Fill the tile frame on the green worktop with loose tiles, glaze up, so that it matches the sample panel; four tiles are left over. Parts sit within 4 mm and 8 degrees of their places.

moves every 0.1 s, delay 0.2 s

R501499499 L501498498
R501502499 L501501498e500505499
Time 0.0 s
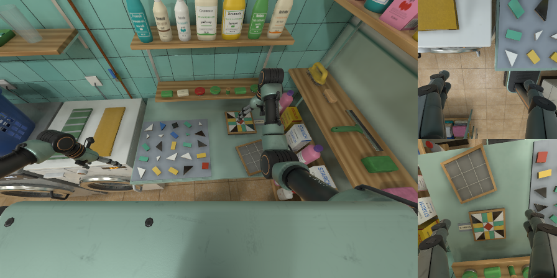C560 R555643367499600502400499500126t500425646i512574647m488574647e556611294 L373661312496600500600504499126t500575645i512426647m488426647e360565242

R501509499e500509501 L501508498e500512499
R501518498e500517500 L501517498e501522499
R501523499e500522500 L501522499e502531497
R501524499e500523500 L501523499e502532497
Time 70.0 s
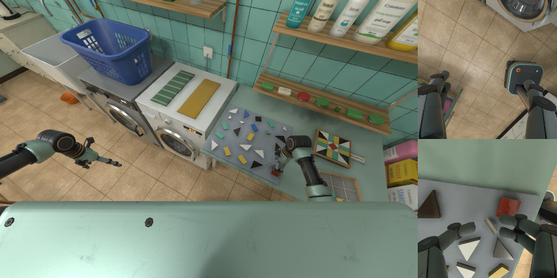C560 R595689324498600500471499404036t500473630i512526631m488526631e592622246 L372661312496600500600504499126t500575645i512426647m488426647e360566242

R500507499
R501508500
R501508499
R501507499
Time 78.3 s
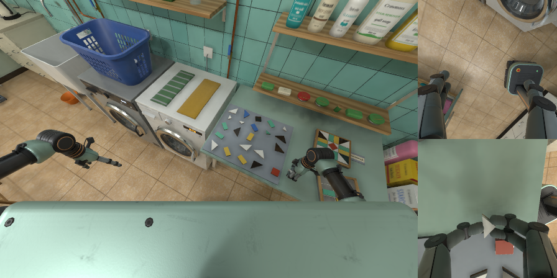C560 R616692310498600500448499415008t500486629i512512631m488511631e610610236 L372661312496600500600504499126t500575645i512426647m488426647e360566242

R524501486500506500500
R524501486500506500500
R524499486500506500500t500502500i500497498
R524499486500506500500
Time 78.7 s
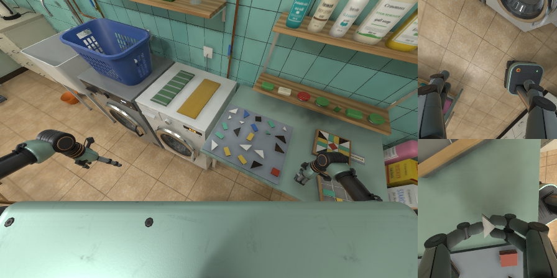C560 R625692305498600500441499420008t500486629i512512631m488511631e616604234 L372661312496600500600504499126t500575645i512426647m488426647e360566242

R523499486501506500500
R523499485501506500500
R523500484500506500500
R522500486500506500500
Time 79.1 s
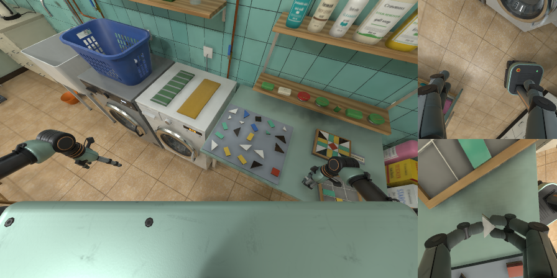C560 R635692300498600501434499425008t500486630i512512631m488511631e622597232 L372661312496600500600504499126t500575645i512426647m488426647e360566242

R522499487500506500500
R523498486500506500500
R523499486500506500500
R524499486500506500500
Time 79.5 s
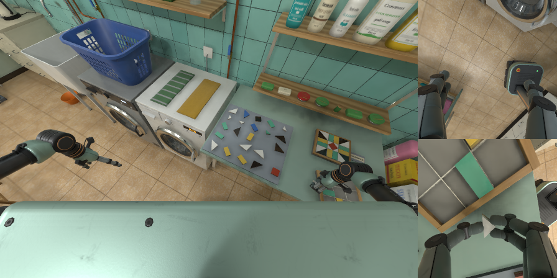C560 R644693294498600501428499431008t500486630i512512631m488511631e626591231 L372661312496600500600504499126t500575645i512426647m488426647e360566242

R524500487500506500500
R524499487500506500500
R522500486500506500500
R523500485500506499500
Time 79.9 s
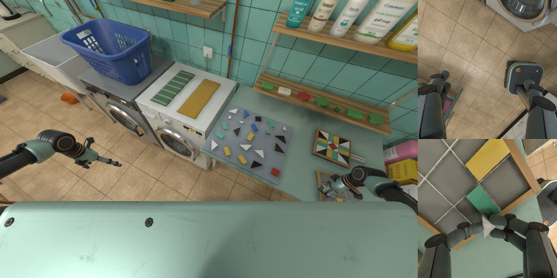C560 R653692289498600501422499437008t500486630i512512631m488511631e628587232 L372661312496600500600504499126t500575645i512426647m488426647e360566242

R522500486500506499500
R521499487500505500500
R517500489500504500500
R511500492500503500500
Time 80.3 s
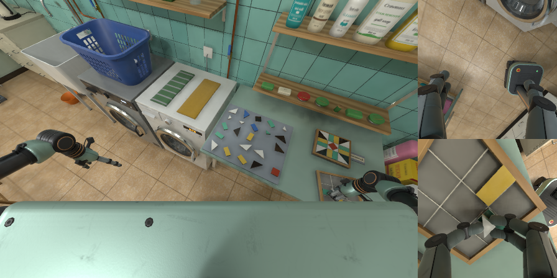C560 R662693283499600501417499444008t500486630i512512631m488511631e629585232 L372661312496600500600504499126t500575645i512426647m488426647e360566242

R505501496
R502500498
hold
hold
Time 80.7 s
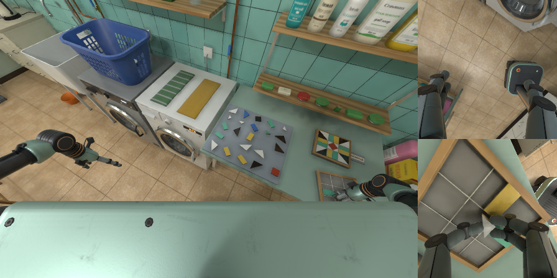C560 R667693280498600501415499448008t500486630i512512631m488511631e628586233 L372661312496600500600504499126t500575645i512426647m488426647e360566242

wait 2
R500499500
R500500501500501500500
R500501501
R499502500
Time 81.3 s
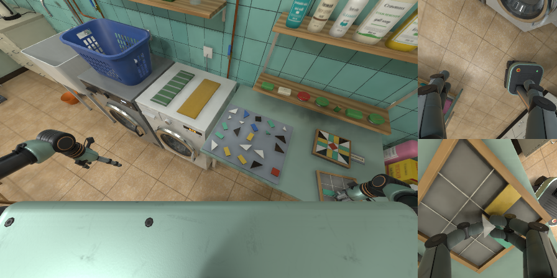C560 R667693280499600501415499448008t500486630i512512631m488511631e628586233 L372661312496600500600504499126t500575645i512426647m488426647e360566242

R499502499
R499502499
hold
hold
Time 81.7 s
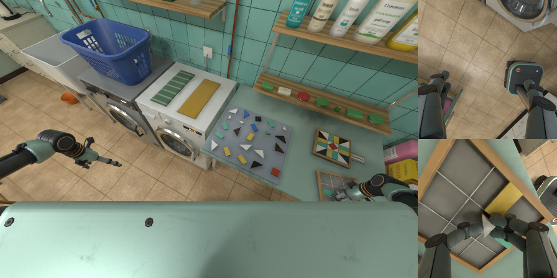C560 R667694281499600501414499449008t500486630i512512631m488511631e628587233 L372661312496600500600504499126t500575645i512426647m488426647e360566242

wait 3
R499499500
hold
hold
R500499499
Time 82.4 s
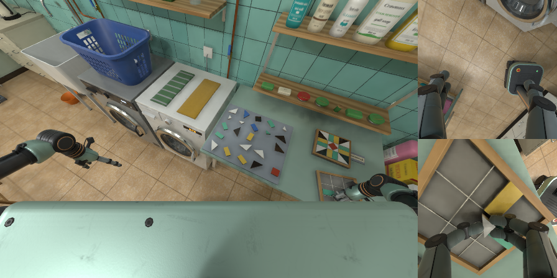C560 R667694281499600501414499449008t500486630i512512631m488511631e627588233 L372661312496600500600504499126t500575645i512426647m488426647e360566242

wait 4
R501500499
hold
hold
R500499498
hold
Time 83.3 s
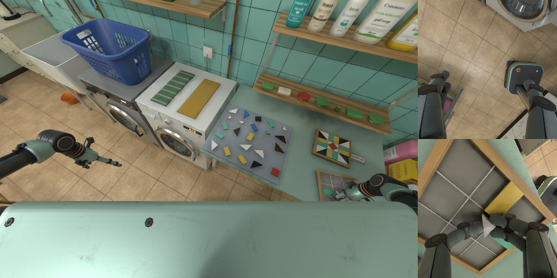C560 R667695281498600501414499449008t500486630i512512631m488511631e627588233 L372661312496600500600504499126t500575645i512426647m488426647e360566242

R500499499
Rt500501499i500498498m500499499
Rt500501500i500499500m500499500
Rt500499500i500501500m500501500
Rt500498500i500502500m500502500
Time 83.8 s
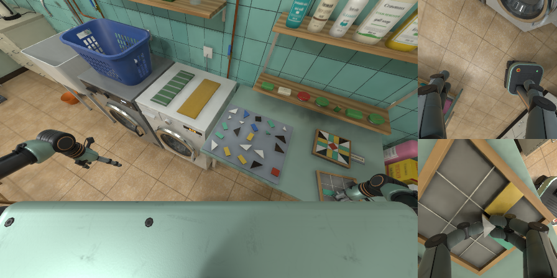C560 R667694281499600501414499449008t500486630i512512631m488511631e627588233 L372661312496600500600504499126t500575645i512426647m488426647e360566242

Rt500496500i500504500m500504500
Rt500495500i500505500m500505500
Rt500497500m500505500
hold
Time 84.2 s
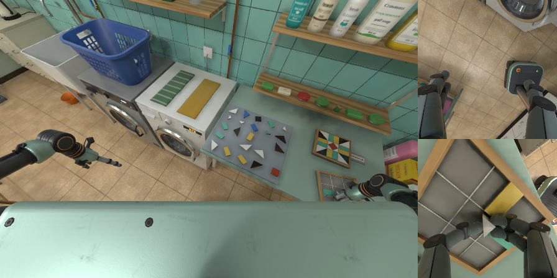C560 R667694281499600501414499449012t500484630i512513631m488512631e627588233 L372661312496600500600504499126t500575645i512426647m488426647e360566242

hold
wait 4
R500498499
R500496499
R499494499
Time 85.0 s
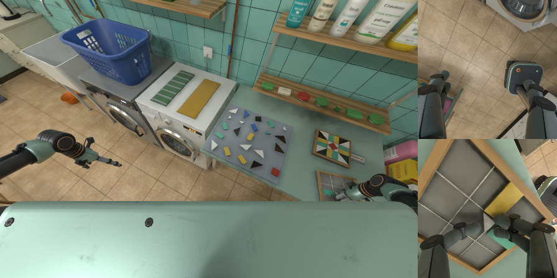C560 R667694281499600501414499449019t500481630i512517631m488517631e627588233 L372661312496600500600504499126t500575645i512426647m488426647e360566242

R499492499
R499492499
R499492500
R499494499
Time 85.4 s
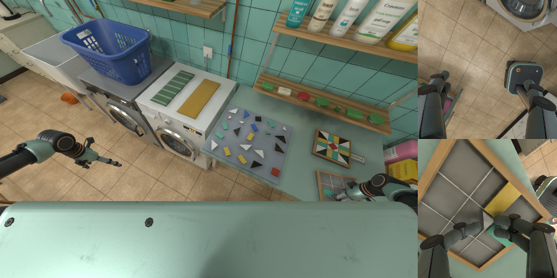C560 R667693280499600501414499449019t500481630i512517631m488517631e629585233 L372661312496600500600504499126t500575645i512426647m488426647e360566242

R500495499
R500497499
hold
hold
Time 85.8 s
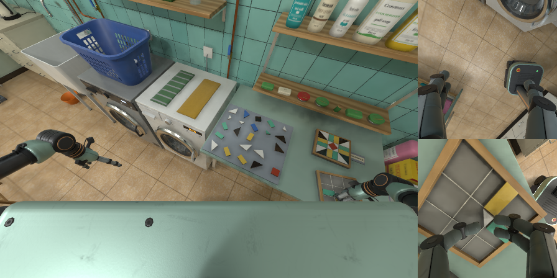C560 R667690281499600501414499449019t500481630i512517631m488517631e630582232 L372661312496600500600504499126t500575645i512426647m488426647e360566242

hold
B503501499
B513503498
B527505495
B541508492
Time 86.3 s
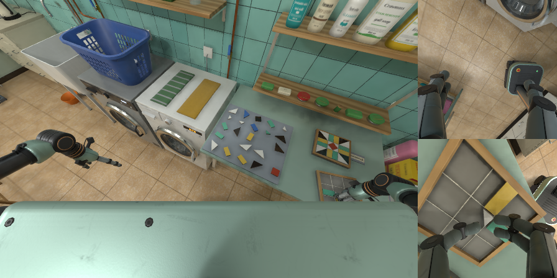C560 R667690281498600501414499449019t500481630i512517631m488517631e630582233 L372661312496600500600504499126t500575645i512426647m488426647e360566242

B552510490
B560512489
B562513488
B563513487
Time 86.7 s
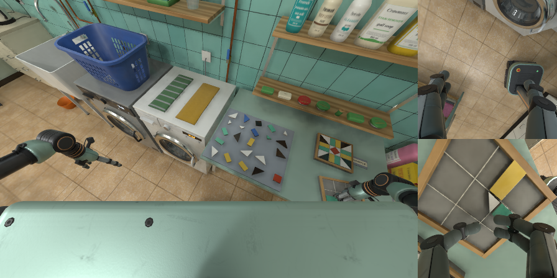C559 R667690282498600501414499449019t500481630i512517631m488517631e630582235 L372660313496600500600504499126t500575645i512426647m488426647e360566244

B559512488
B550510491
B540508493
B527505495
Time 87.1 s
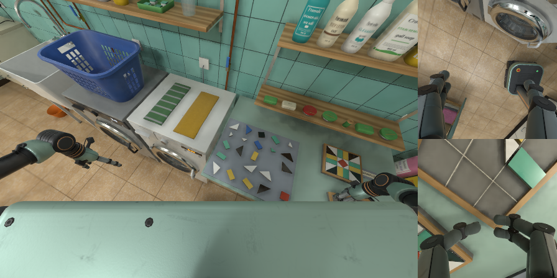C560 R667690280499600500414499449019t500481630i512517631m488517631e631582231 L372661311496600499600504499126t500575645i512426647m488426647e360566241

B512502497
hold
hold
hold
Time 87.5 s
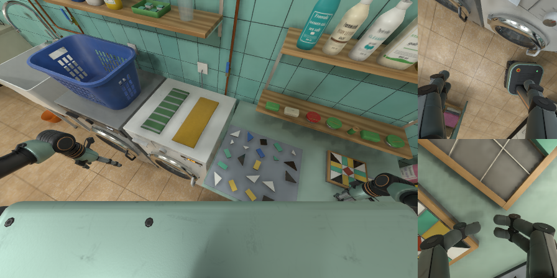C560 R667690279499600500414499449019t500481630i512517631m488517631e631581230 L373661311496600499600504499126t500575645i512426647m488426647e360565240

hold
hold
hold
hold
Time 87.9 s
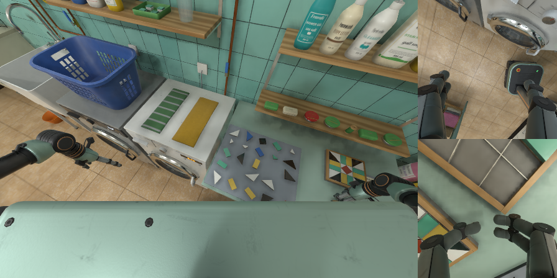C559 R667690281498600501414499449019t500481630i512517631m488517631e630582234 L372661312496600500600504499126t500575645i512426647m488426647e360566243

hold
hold
R495498502500499500500t500501500i500499500m500499500
R489497507500498500500
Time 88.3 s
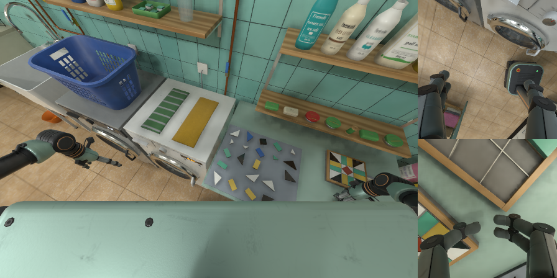C560 R667690281499600501414499449019t500481630i512517631m488517631e630582232 L372661312496600500600504499126t500575645i512426647m488426647e360566242

R478497514500496500500
R468497519500494500500
R459497525500492500500
R456497527500491500500
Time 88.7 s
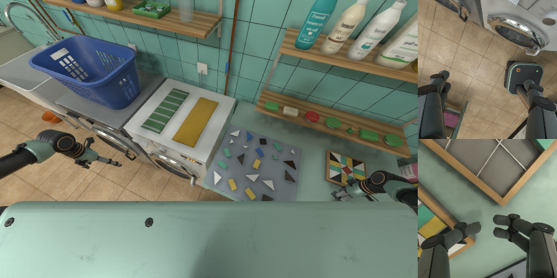C560 R663689284499600501416499446018t500482630i512517631m488517631e631581232 L372661312496600500600504499126t500575645i512426647m488426647e360566242

R455498528500491500500
R455498529501491500500
R453499530501491501500
R454500529500491501500
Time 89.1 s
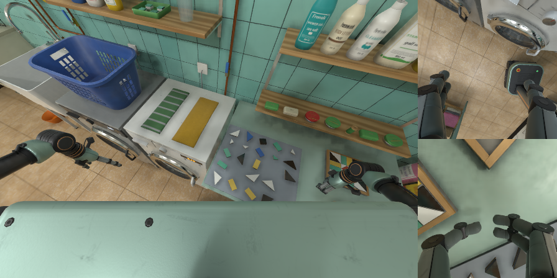C560 R646689294499600500423499437017t500482630i512517631m488516631e628587232 L372661312496600500600504499126t500575645i512426647m488426647e360566242

R452501529500491500500
R452500528500491500500
R453500528500491500500
R454501530500490500500
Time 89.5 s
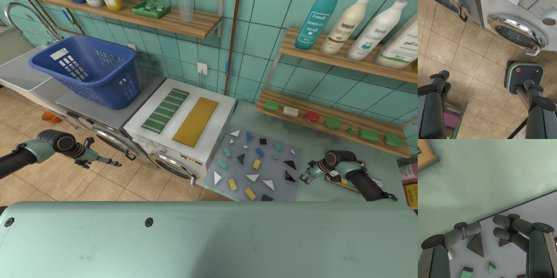C560 R627689307498600500431499427017t500482630i512517631m488516631e618601235 L372661312496600500600504499126t500575645i512426647m488426647e360566242

R454501529500490500500
R453500529500491500500
R454499528500491500500
R454500529500491500500
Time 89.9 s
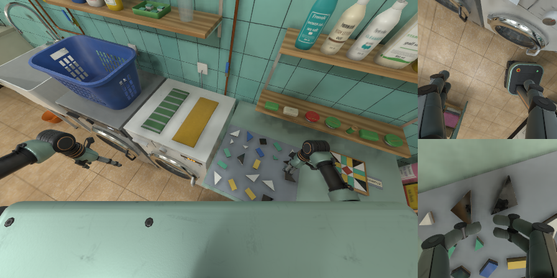C560 R608689319498600500442499419017t500482630i512517631m488516631e603616243 L372661312496600500600504499126t500575645i512426647m488426647e360566242

R455500529501491500500
R455501529501491500500
R455500529500491500500
R454500529500491500500
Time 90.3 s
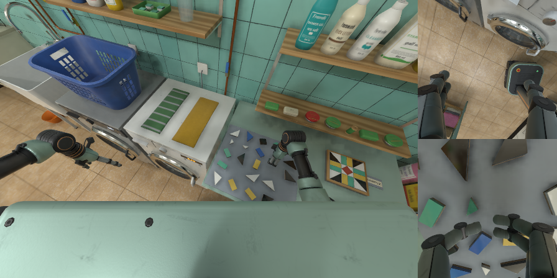C560 R590689332498600500453499412017t500482630i512517631m488516631e584625254 L372661312496600500600504499126t500575645i512426647m488426647e360566242

R456501528500491500500
R457503528501491500500
R462505525501492500500
R469507520500494500500
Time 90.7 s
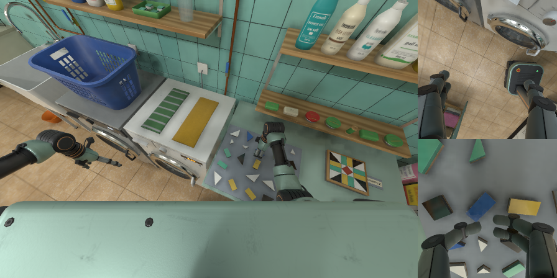C560 R571690344498600499465499406017t500482630i512517631m488516631e567626266 L373661312496600500600504499126t500575645i512426647m488426647e360566242

R481507512500496500500
R493505504
R500503499
hold
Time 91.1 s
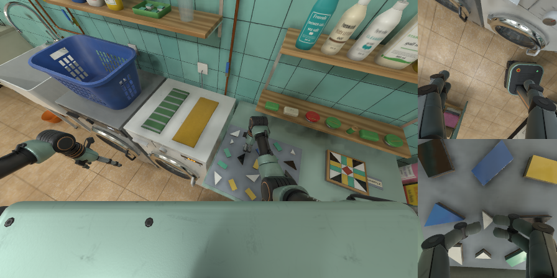C560 R558693353498600499473499404017t500482630i512517631m488516631e557623275 L373661312496600500600504499126t500575645i512426647m488426647e361565242

hold
hold
hold
hold
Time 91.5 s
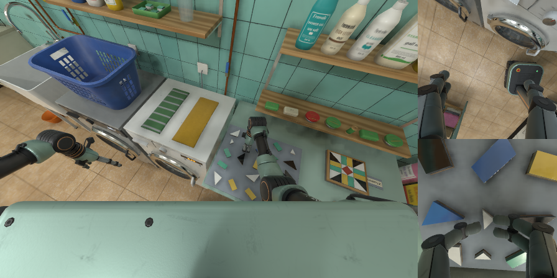C560 R557693353498600500474499404017t500482630i512517631m488516631e556623275 L373661312496600500600504499126t500575645i512426647m488426647e360565242

hold
R502500499
hold
hold
hold
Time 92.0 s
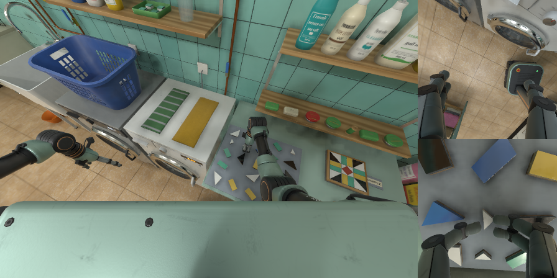C560 R558694353498600500474499404017t500482630i512517631m488516631e556623275 L373661312496600500600504499126t500575645i512426647m488426647e360566242

R501500499
R501502498
R502505498
R502507497500499500500
R502507498
R501507498
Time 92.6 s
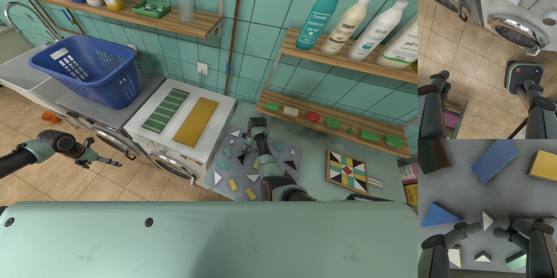C560 R558695353498600500474499404017t500482630i512517631m488516631e557623275 L373661312496600500600504499126t500575645i512426647m488426647e360566242

R501506499
R501505499
hold
hold
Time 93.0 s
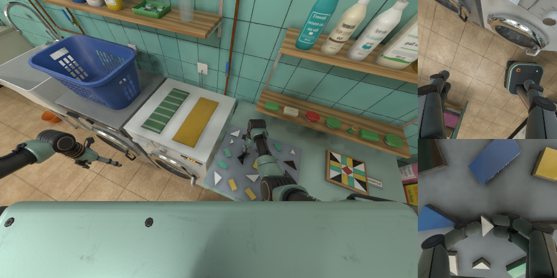C560 R558698352499600499474499403017t500482630i512517631m488516631e557623275 L373661312496600500600504499126t500575645i512426647m488426647e360566242

hold
Rt500505500i500495500m500495500
R501500499
Ri500495500m500495500
Rt500504500i500495500m500495500
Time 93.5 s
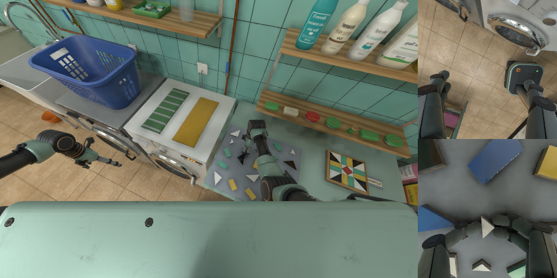C560 R558699352499600500474499403014t500484630i512515631m488515631e557623276 L373661312496600500600504499126t500575645i512426647m488426647e360566242

Rt500498500i500497500m500499500
Rt500500499i500499499m500499499
R501501499t500502498i500498498m500498498
Rt500503498
Rt500504498i500498499m500497499
